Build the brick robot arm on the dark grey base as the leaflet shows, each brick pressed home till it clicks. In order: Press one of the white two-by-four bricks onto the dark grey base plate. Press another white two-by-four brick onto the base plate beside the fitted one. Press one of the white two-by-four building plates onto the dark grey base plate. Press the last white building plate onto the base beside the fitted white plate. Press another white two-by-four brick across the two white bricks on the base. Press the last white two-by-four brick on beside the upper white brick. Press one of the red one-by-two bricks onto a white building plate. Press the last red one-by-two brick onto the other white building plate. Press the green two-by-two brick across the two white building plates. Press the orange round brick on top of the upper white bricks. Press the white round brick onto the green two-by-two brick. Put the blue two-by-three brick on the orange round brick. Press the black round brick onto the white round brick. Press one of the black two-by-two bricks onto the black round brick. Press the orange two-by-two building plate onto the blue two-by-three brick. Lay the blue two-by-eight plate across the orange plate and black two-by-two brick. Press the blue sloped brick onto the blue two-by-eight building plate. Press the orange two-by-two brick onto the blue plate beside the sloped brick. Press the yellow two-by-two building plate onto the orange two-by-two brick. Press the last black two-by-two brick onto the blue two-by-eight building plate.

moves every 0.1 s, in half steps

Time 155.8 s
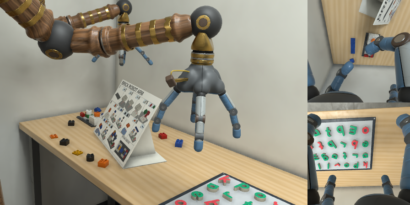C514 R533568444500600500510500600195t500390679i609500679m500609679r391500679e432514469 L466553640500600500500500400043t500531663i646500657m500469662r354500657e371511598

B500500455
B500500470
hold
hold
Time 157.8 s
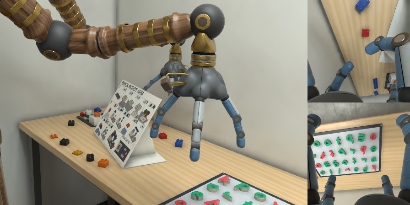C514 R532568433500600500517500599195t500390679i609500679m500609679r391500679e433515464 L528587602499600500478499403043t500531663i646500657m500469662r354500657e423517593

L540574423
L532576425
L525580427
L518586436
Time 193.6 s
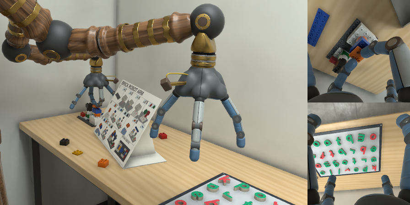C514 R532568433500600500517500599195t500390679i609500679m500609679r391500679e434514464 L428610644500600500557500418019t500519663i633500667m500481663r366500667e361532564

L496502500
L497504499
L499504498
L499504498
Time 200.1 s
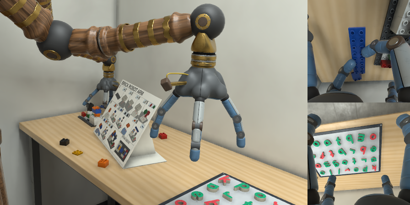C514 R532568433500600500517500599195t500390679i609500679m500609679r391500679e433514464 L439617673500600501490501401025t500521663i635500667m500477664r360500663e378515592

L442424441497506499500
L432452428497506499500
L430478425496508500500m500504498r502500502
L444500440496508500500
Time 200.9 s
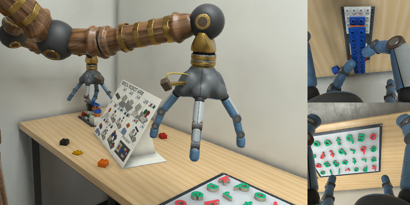C514 R532568433500600500517500599195t500390679i609500679m500609679r391500679e434514464 L421608654500600501482501402025t500522663i638500665m500477664r367500668e353519575

L496498498
Lr501500500
hold
hold
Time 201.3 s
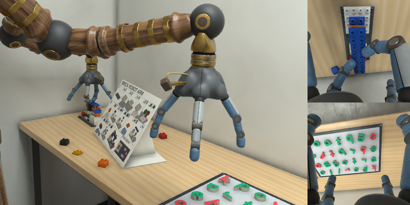C514 R532568433500600500517500599195t500390679i609500679m500609679r391500679e434514464 L420608653500600500482500402025t500522663i638500665m500477664r367500668e353519575

L496498498
hold
L497498499
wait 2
L500500500500504500500
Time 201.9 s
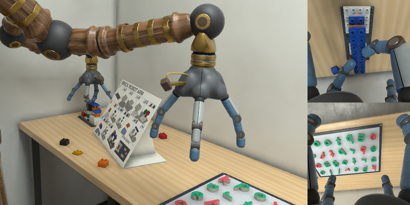C514 R532568433500600500517500599195t500390679i609500679m500609679r391500679e434514464 L420608654500600500482500402025t500522663i638500665m500477664r367500668e352519575

L501500502500508500500
L501502502
L498504501
L497504499
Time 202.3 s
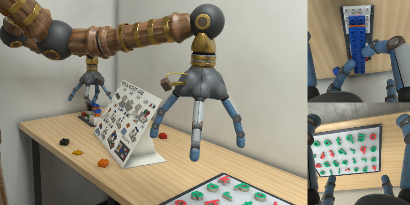C514 R532568433500600500517500599195t500390679i609500679m500609679r391500679e434514464 L421609654500600500479500402025t500522663i638500665m500477664r367500668e353518576

L499502498
L499500498
L496502498
hold
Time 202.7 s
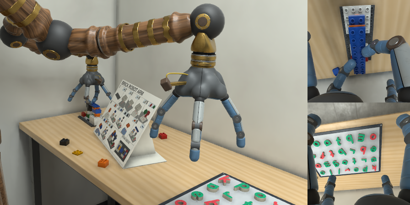C514 R532568433500600500517500599195t500390679i609500679m500609679r391500679e434514464 L421610654500600500479500402025t500522663i638500665m500477663r367500668e353518576

L498502497
L498508497
L498516497
L499522498
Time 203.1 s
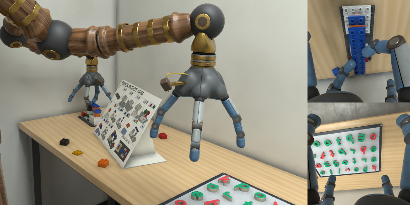C514 R532568433500600500517500599195t500390679i609500679m500609679r391500679e434514464 L421610654500600501479501402026t500522662i638500665m500477662r367500668e354519576

L499528498
L498528497
hold
hold
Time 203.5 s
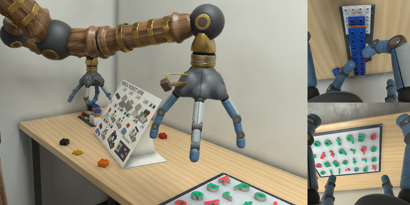C514 R532568432500600500517500599195t500390679i609500679m500609679r391500679e433514464 L421611654500600501479501402026t500522660i638500665m500477661r367500668e354519576

hold
L498508497
L498492497
L499490498
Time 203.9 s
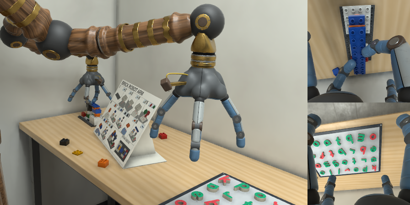C514 R532568433500600500517500599195t500390679i609500679m500609679r391500679e433514464 L421610654500600500479500402025t500522663i638500665m500477663r367500668e354519576

hold
L498496497
L498498497
L496500498
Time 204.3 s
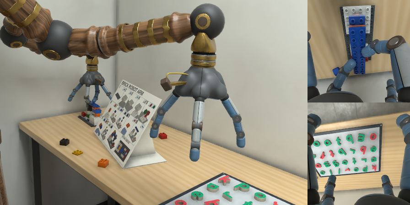C514 R532568433500600500517500599195t500390679i609500679m500609679r391500679e434514464 L421610654500600500479500402025t500522663i638500665m500477664r367500668e353518576

hold
L498502497
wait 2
L499504498
L499510498
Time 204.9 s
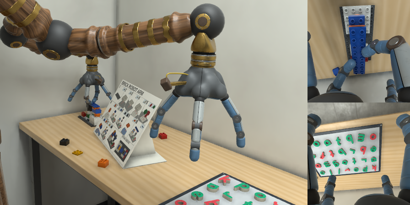C514 R532568433500600500517500599195t500390679i609500679m500609679r391500679e434514464 L421610654500600500479500402025t500522663i638500665m501477663r367500668e353519576

L499516498
L498524497
L498530497
L499530498
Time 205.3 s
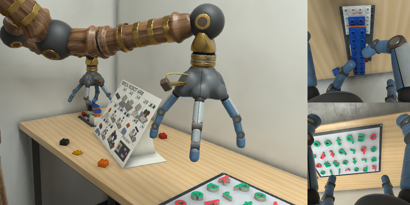C514 R531568432500600500517500599195t500390679i609500679m500609679r391500679e434514464 L421611654500600501479501402026t500522661i638500665m500477661r367500668e354519576

hold
hold
L499508498
L498492497
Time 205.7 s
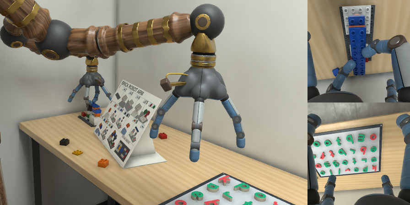C514 R532568433500600500517500599195t500390679i609500679m500609679r391500679e433514464 L421610654500600501479501402026t500522661i638500665m500477662r367500668e354519577

L498490497
L498494497
L499496498
L499498498
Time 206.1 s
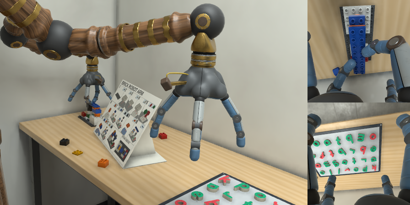C514 R532568433500600500517500599195t500390679i609500679m500609679r391500679e434514464 L421610655500600500479500402025t500522663i638500665m500477664r367500668e354519576

hold
L496500498
hold
L498500497
L498502497
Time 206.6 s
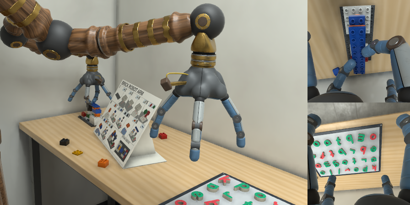C514 R532568433500600500517500599195t500390679i609500679m500609679r391500679e434514464 L421610654500600500479500402025t500522663i638500665m500477664r367500668e354519576

L499504498
L499508498
L496514498
L496522498
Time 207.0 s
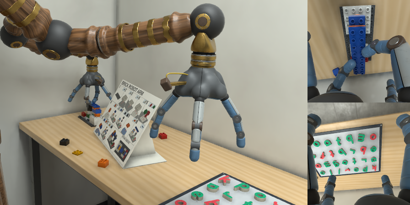C514 R532568433500600500517500599195t500390679i609500679m500609679r391500679e434514464 L421611654500600501479501402026t500522662i638500665m500477663r367500668e354519576

L496530498
hold
L498522497
hold
hold
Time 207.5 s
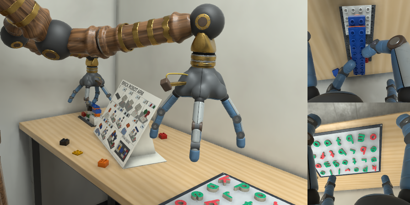C514 R532568433500600500517500599195t500390679i609500679m500609679r391500679e433514464 L421612654500600501479501402026t500522661i638500665m500477661r367500668e355519576

L499508498t500496500i501500499m500506499r499500499
L498494497t500497500m500505499
L498492497t500499499i501500500m500502499
L496490498t500501499i501500499m500500499r500500501
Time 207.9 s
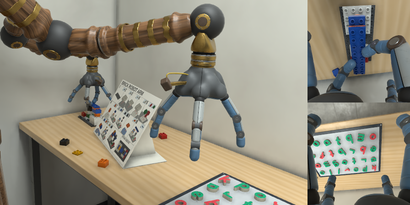C514 R532568433500600500517500599195t500390679i609500679m500609679r391500679e434514464 L421611654500600500479500402026t500522662i637500665m500477662r367500667e354519576

L496482498t500502499m500498499r501500501
L500474500500502500500t500499499m500501499
L512474512500508500500t500500501i504500497m500499500r495500496
L525482527499516498500t500501501i506500495m500499501r490500493
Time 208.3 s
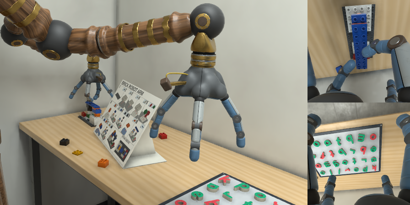C514 R531568433500600500517500599195t500390679i609500679m500609679r391500679e434514464 L423606656500600500475500403027t500523662i640500663m500477661r365500666e354517578

L544496551497524495500i506500495r490500492
L559508569497530490500i504500497r493500494
L559516569495530484500i504500496
L553520562493526481500r497500498
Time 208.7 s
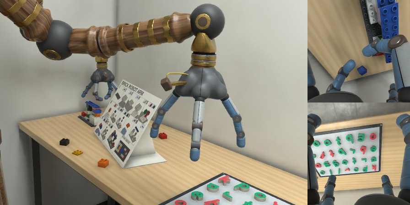C514 R532568433500600500517500599195t500390679i609500679m500609679r391500679e434514464 L436609671508599494454499411029t500524662i645500659m500476662r356500659e368512591

L542522552492522479500
L530520538491520480500
L517516525493514483500
L505508509
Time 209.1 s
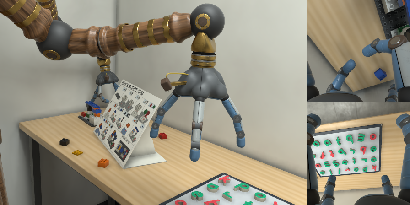C514 R532568433500600500517500599195t500390679i609500679m500609679r391500679e433514464 L443613678520597485443499418029t500524662i646500657m500476662r354500658e385508600

L499500498
hold
hold
L504510507
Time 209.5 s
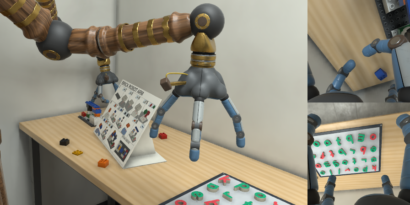C514 R531568433500600500517500599195t500390679i609500679m500609679r391500679e433514464 L442614678520597486443500418029t500524662i646500657m500476662r354500658e385508600

L510522517
L514528520
L513528518
L505524509
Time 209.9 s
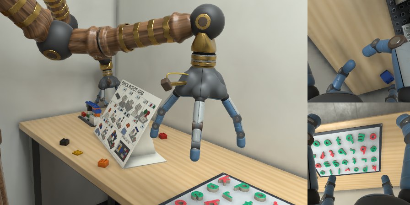C514 R532568433500600500517500599195t500390679i609500679m500609679r391500679e434514464 L446621683520597485443499418029t500524662i646500657m500476662r354500658e400506603

L500516500
L502506487
L512498477
L517496469
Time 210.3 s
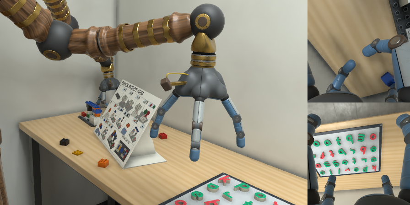C514 R531568433500600500517500599195t500390679i609500679m500609679r391500679e433515464 L448623680520597486443500418029t500524662i646500657m500476662r354500658e401507602

L521496469
L523498468
L523498468
L522498466
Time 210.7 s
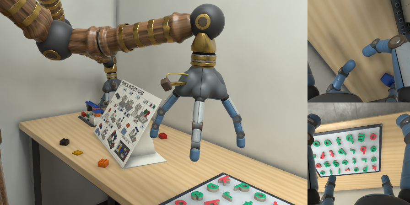C514 R532568433500600500517500599195t500390679i609500679m500609679r391500679e434514464 L453623674519597486443500418029t500524662i646500657m500476662r354500658e394511599

L522496466
L523496468
L523498468
L525498467
